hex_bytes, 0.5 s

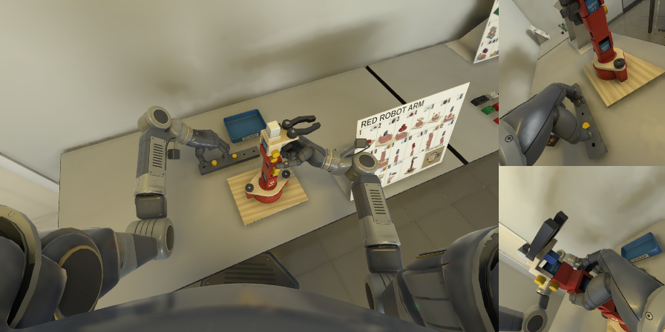R 66 480 300, -93 -1 -37, -37 -4 93, 42, tips 17 14 125, 24 72 125, 6 71 125, -10 43 56, -22 42 51. L -121 633 376, 11 99 -12, -95 7 -32, 52, tips 15 -13 124, 24 -80 126, 7 -81 125, -10 -40 66, -21 -39 59. Base. Head 2 61. Camera 1440, 0 88 48, 100 0 0

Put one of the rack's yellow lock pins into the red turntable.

800800800800800800B6D8008008008008008008008008008008008008008008006FC8488E87EB80C83E761800800800800800800800800800800800800800800800800800800800800
